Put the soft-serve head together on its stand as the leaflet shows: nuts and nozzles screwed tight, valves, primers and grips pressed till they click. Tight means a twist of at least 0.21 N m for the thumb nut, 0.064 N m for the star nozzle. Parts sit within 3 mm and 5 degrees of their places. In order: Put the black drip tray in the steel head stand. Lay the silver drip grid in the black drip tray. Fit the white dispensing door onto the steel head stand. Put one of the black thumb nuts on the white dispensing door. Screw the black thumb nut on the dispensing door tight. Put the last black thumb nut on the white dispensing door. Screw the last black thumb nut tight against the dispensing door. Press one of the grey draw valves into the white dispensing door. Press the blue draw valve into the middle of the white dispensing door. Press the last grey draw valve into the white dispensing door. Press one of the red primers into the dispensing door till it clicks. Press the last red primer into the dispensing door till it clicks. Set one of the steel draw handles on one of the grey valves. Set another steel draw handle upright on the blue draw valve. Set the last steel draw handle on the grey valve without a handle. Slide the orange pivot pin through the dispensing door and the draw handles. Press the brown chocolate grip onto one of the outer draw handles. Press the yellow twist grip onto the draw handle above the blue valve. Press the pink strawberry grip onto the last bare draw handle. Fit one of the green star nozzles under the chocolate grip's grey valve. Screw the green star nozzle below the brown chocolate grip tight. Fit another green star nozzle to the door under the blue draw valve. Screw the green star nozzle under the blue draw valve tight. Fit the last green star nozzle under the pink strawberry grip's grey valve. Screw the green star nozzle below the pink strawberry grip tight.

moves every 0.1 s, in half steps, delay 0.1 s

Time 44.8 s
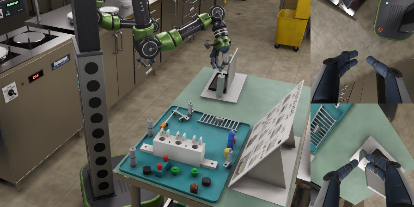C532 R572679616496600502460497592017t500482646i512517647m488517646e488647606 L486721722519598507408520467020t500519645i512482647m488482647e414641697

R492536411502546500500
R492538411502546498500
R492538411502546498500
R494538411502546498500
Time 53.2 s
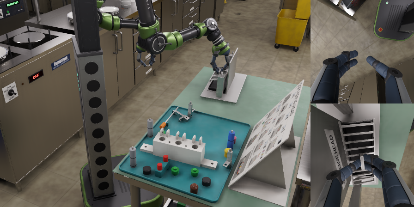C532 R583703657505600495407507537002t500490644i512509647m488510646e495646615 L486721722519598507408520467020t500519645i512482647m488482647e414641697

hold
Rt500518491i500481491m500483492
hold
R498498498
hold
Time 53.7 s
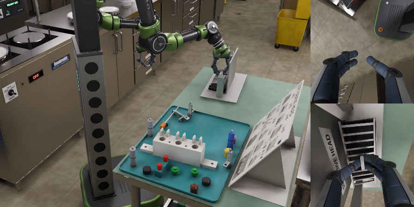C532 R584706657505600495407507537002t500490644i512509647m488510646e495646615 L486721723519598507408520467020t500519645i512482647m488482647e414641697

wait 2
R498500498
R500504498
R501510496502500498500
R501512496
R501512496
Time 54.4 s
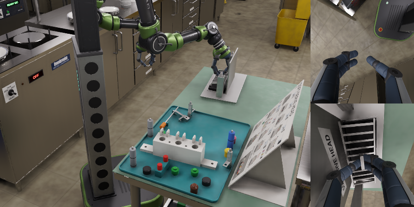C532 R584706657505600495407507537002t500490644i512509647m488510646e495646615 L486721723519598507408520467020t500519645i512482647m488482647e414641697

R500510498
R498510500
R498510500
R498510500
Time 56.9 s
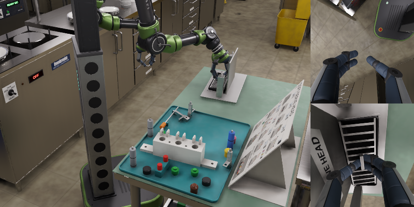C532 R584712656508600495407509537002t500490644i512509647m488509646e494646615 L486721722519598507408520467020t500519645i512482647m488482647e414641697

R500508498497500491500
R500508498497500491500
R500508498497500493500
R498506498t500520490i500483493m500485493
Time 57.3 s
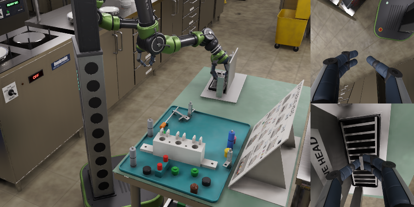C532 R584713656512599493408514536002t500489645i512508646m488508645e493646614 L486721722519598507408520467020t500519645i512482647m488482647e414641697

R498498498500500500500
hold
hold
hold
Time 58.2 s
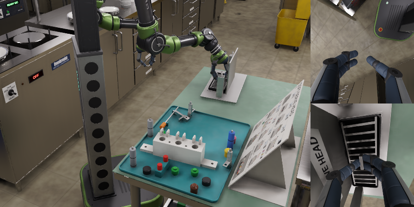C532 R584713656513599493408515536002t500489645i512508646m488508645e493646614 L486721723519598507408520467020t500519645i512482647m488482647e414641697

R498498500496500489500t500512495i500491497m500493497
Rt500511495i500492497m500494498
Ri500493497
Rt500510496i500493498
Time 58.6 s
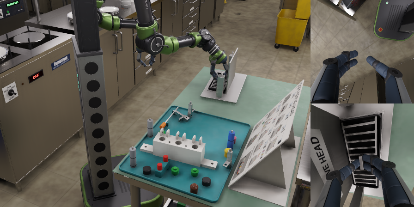C532 R584713656519598490409521536003t500488645i512508646m488509645e492646614 L486721723519598507408520467020t500519645i512482647m488482647e414641697

Rm500495498
Ri500494498
hold
Rt500510496
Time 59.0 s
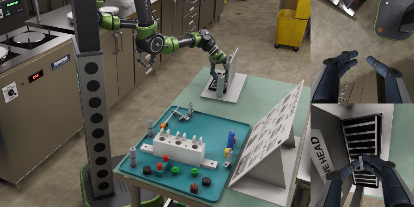C532 R584713656519598490409522536004t500488646i512508647m488509646e492646614 L486721723519598507408520467020t500519645i512482647m488482647e414641697

hold
Rm500496499
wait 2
R498500498t500506498i500497499m500497499
Rt500501500i500499500m500499500
Rt500499500i500501500m500501500
Rt500498500i500503500m500503500
Rt500497500i500504500m500504500
Rt500498499i500503500m500503500
Ri500503500
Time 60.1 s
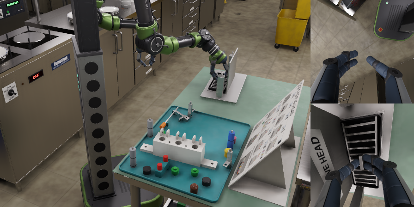C532 R584713656519598490409522536009t500485646i512510646m488511646e492646614 L486721723519598507408520467020t500519645i512482647m488482647e414641697

Rm500502500
R498498500i500503501m500502500
R498494500m500503500
R498486500
R496476499m500499500
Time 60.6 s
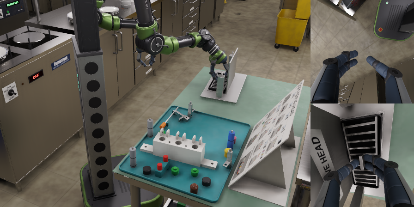C532 R584713656519598490409522536013t500484645i512513647m488514645e492646614 L486721723519598507408520467020t500519645i512482647m488482647e414641697

R496470499i500502500m500499501
R494468499i500501500m500500501
R494472499t500501500
R494482499
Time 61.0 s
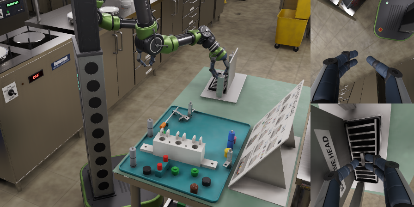C532 R584708656520598490409522536013t500484645i512515647m488514646e491646613 L486721723519598507408520467020t500519645i512482647m488482647e414641697

hold
hold
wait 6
R498480500t500493500i500507499m500507500
R498460498t500490500i500510499m500511500
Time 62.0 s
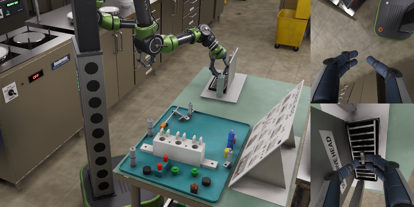C532 R583707656519598490409522536013t500485645i512515647m488514646e491646613 L486721723519598507408520467020t500519645i512482647m488482647e414641697

R499430496i500509500
R496408489
R491386482500504500500
R485374473500510500500
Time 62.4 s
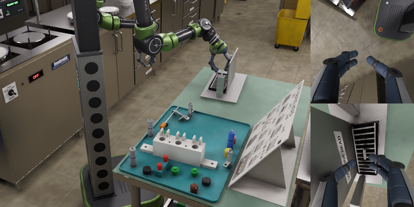C532 R583697656520598490409522536031t500475645i512524646m488524646e490647612 L487721723519598507408520467020t500519645i512482647m488482647e414641697

R481372460500518500500
R477378445500524502500
R472386428500528502500
R465398414500532502500
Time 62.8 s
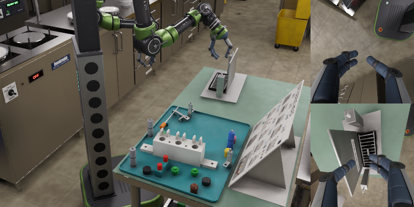C532 R581676650519598489413522544033t500475645i512524647m488525646e489647612 L486721723519598507408520467020t500519645i512482647m488482647e414641697

R456414403500534502500
R448434393500536502500
R444454382500538502500
R443470376500538502500
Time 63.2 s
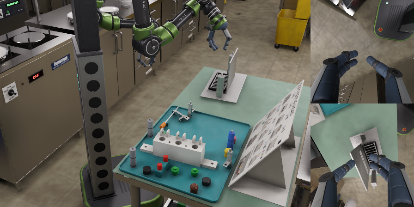C532 R575660634516598487422521559033t500475645i512524647m488525646e487647609 L487721723519598507408520467020t500519645i512482647m488482647e414641697

R445484374500540502500
R445494374500540500500
R445504376498542500500
R443512378498542500500
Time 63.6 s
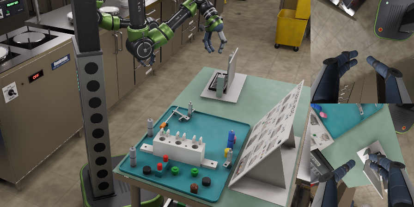C532 R566656613512598485437520575033t500475645i512524647m488525646e480648604 L486721722519598507408520467020t500519645i512482647m488482647e414641697

R445522378498542502500
R445528376500542502500
R445534374500542502500
R445538376500544500500
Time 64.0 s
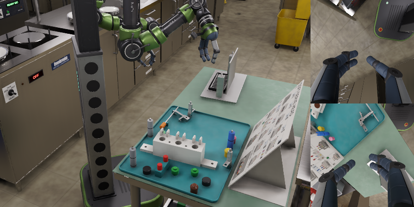C532 R556659593507598482457519588033t500475645i512524647m488525646e470647601 L486721722519598507408520467020t500519645i512482647m488482647e414641697

R447542377498542500500
R447544379498542500500
R447546377498542500500
R447544377498540500500
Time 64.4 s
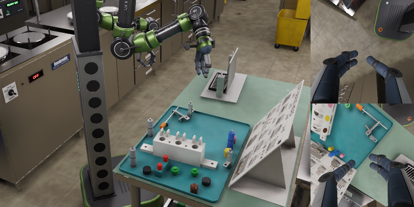C532 R547666572503598482480518596033t500475645i512524647m488525646e462646604 L486721722519598507408520467020t500519645i512482647m488482647e414641697

R445546374498540500500
R443548376500538500500
R445548376500538500500
R447546377498536500500
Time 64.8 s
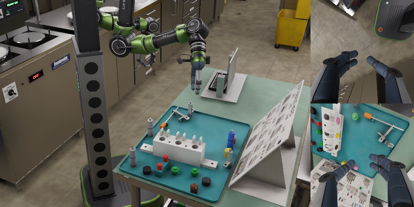C532 R539674551499598483503517598033t500475645i512524647m488525646e463646610 L486721722519598507408520467020t500519645i512482647m488482647e414641697

R449544379498534500500
R446546383498534500500
R447548387498530502500
R452552396498526502500
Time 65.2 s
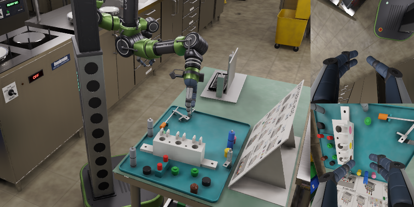C532 R530681530496599484523517596033t500475645i512524647m488525646e471647610 L486721722519598507408520467020t500519645i512482647m488482647e414641697

R462552418498520502500
R474548440498514500500
R486534467
hold
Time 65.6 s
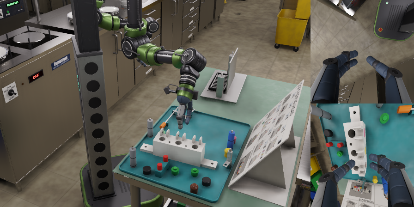C532 R523690515493599484535517592033t500475645i512524647m488525646e477648605 L486721722519598507408520467020t500519645i512482647m488482647e414641697

hold
hold
hold
hold
hold
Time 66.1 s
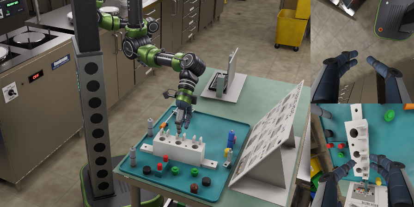C532 R522692513493598484536518591033t500475645i512524647m488525646e478648605 L486721722519598507408520467020t500519645i512482647m488482647e414641697

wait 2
R498510500
R498524500
R498542500
R498554500
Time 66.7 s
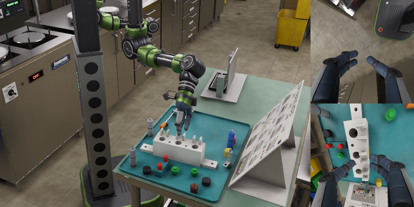C532 R522695513493598484537518591033t500475645i512524647m488525646e478648605 L486721722519598507408520467020t500519645i512482647m488482647e414641697

R498556500
R498552500
R498540500
R498528500
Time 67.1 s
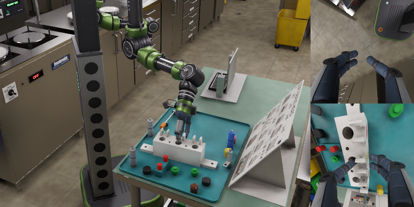C532 R522704513493598484536518591033t500475645i512524647m488525646e478648605 L486721722519598507408520467020t500519645i512482647m488482647e414641697

R498516500
hold
hold
hold
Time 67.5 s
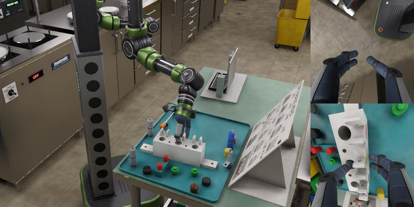C532 R522707513493598484536518591033t500475645i512524647m488525646e478648604 L486721722519598507408520467020t500519645i512482647m488482647e414641697

R500498502t500504500i500496500m500496500
Ri500495500
Rt500505500i500495500m500496500
Rt500505500i500495500m500495500
Ri500495500
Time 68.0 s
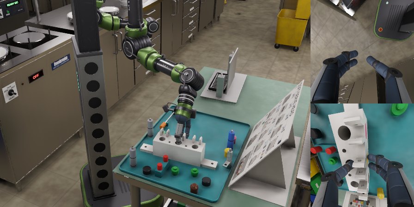C532 R522707513493598484536518591025t500479645i512520647m488521646e478648604 L486721722519598507408520467020t500519645i512482647m488482647e414641697

Rt500499500i500495500m500496500
Ri500500499m500495500
R498494502t500509497i500493497m500495498
R498488500t500519493i500488495m500490496
R498476500t500525489i500483493m500485493
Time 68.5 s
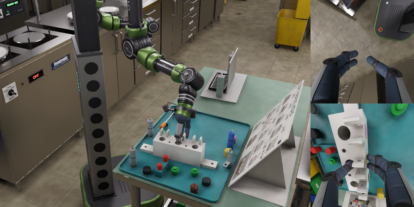C532 R522707513493598484536518591022t500479646i512518646m488517647e478648604 L486721722519598507408520467020t500519645i512482647m488482647e414641697

R500462500t500523490
R500450500i500482493m500483493
R500450500t500521490
R500458502
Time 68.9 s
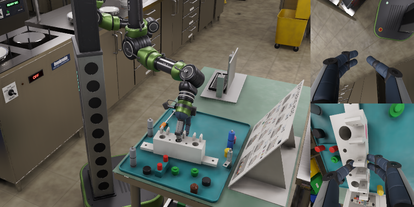C532 R522703513493599484536517591019t500482645i512517646m488517646e478648605 L487721722519598507408520467020t500519645i512482647m488482647e414641697

hold
hold
hold
hold
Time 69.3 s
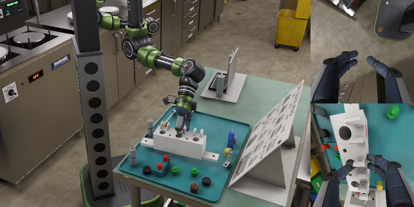C532 R523698513493599484537517591019t500482645i512517646m488517646e478648604 L486721722519598507408520467020t500519645i512482647m488482647e414641697

hold
hold
hold
hold
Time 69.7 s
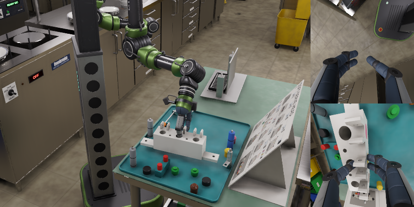C532 R523698513493599484536517592019t500482645i512517646m488517646e478648604 L486721722519598507408520467020t500519645i512482647m488482647e414641697

R500472510
R506448521498498500500
R516426546498490500500
R524416571498482502500
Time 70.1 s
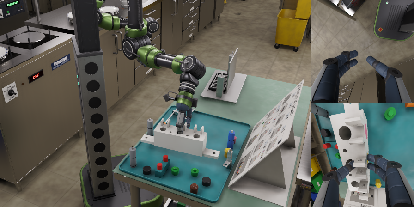C532 R523694514493598484536517592019t500482645i512517646m488517646e477648605 L487721722519598507408520467020t500519645i512482647m488482647e414641697

R531418597500474502500
R539422613500468502500
R543430624500466500500
R544436626500464500500
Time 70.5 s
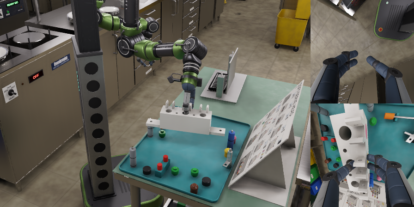C532 R529681530495598482521518596019t500482645i512517646m488517646e471647610 L486721722519598507408520467020t500519645i512482647m488482647e414641697

R544442628500462500500
R544446626500460500500
R546448628502458500500
R548450629502456500500
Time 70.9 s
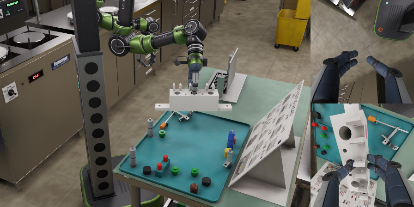C532 R537672552499598481500519598019t500482645i512517646m488517646e462646611 L486721722519598507408520467020t500519645i512482647m488482647e414641698

R548452630502456500500
R546456630500456500500
R544458630500456500500
R544460630500456500500
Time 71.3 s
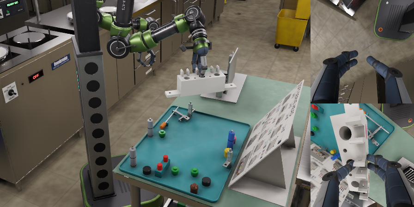C532 R546665573503598481475519595019t500482645i512517646m488517646e459646605 L486721722519598507408520467020t500519645i512482647m488482647e414641698

R544462630502454500500
R546462630502454500500
R546464630502454500500
R546466630502456500500
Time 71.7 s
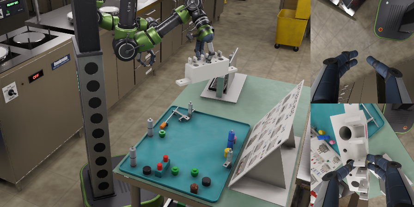C532 R553659595507598483450519585019t500482645i512517646m488517646e465647600 L486721722519598507408520467020t500519645i512482647m488482647e414641698

R548468630502456500500
R550468629500456500500
R554472630500458498500
R556478630500460498500
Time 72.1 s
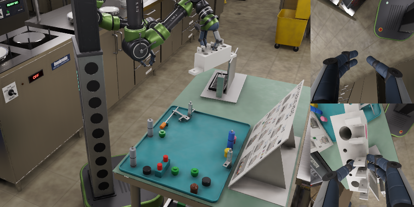C532 R562654617511598485430518569019t500482645i512517646m488517646e477648602 L487721722518598507408520467020t500519645i512482647m488482647e414641697

R558486630500460500500
R558492630500462500500
R561508625502464500500
R562526617502466498500
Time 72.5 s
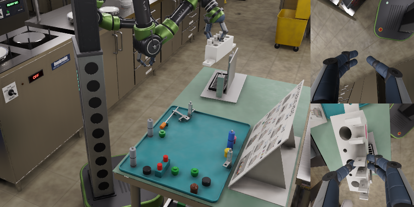C532 R572653639513598488416518552019t500482645i512517646m488517646e489647610 L487721722518598507408520467020t500519645i512482647m488482647e414641698

R558550598502472498500
R552566574500478498500
R539570544500486498500
R529562519
